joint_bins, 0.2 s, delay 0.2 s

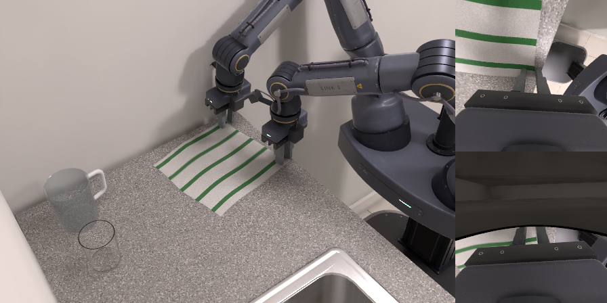R joints 8 17 0 101 -33 61 94, 435 -351 927, 2 -15 -99, -100 -6 -1, 20. L joints -42 53 12 76 -23 70 -18, 399 -157 924, 0 0 -100, -99 -17 0, 20. Torso joints 449. Camera 987 526 1797, -39 -62 -69, -82 57 -5

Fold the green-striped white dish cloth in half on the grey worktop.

129 129 127 129 128 126 128 46 128 128 128 128 128 127 128 47 128
